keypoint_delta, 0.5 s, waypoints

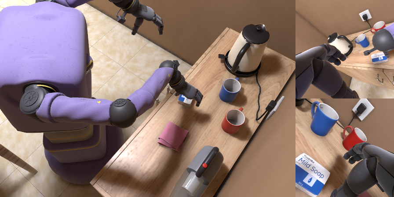R 159 988 568, -1 100 0, 91 1 -42, 83, tips 17 -11 104, 26 92 107, 7 92 107. L -14 734 720, 0 100 0, -99 0 -11, 83, tips 17 11 104, 26 -92 107, 7 -92 107. Camera 1081, -1 87 50, 100 2 0

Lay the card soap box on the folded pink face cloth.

R511527549501501498501499498t500500500i500500500m500500500 L500500500
